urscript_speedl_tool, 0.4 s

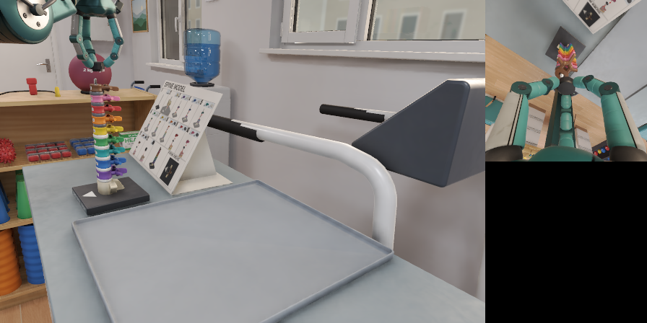R -325 29 775, 1 100 0, 67 0 -74, 27, tips 0 -22 152, 19 11 152, -19 11 153. Base. Camera 1231, 1 31 95, 100 -4 0

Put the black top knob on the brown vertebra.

speedl(in_tool([-0.008, -0.022, 0.002, 0.00, -0.02, -0.03]), a=5)
rq_move(233)
set_thumb([0.000, 0.000, 0.000])
set_index([0.000, 0.000, 0.000])
set_middle([0.000, 0.000, 0.000])
set_base([0.000, 0.000, 0.000])
